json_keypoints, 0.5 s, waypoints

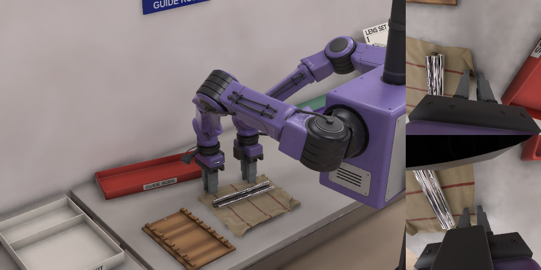R 507 -17 813, -7 1 -100, 97 -24 -7, 19. L 551 111 813, -5 1 -100, 97 -24 -6, 20. Base. Camera -566 1211 1815, 64 -61 -46, -70 -71 -2
{"right": {"points": [514.7, -18.5, 933.0, 487.7, -12.1, 814.6, 525.5, -21.5, 811.9]}, "left": {"points": [557.5, 109.2, 932.9, 570.3, 106.0, 812.0, 531.7, 115.4, 814.2]}, "base": [0.0, 0.0, 0.000]}

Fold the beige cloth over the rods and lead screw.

{"right": {"points": [509.1, -18.0, 931.7, 486.7, -12.7, 813.0, 516.1, -19.9, 811.0]}, "left": {"points": [552.0, 109.5, 931.5, 560.5, 107.5, 810.9, 531.2, 114.5, 812.5]}, "base": [-0.2, 0.0, 0.000]}
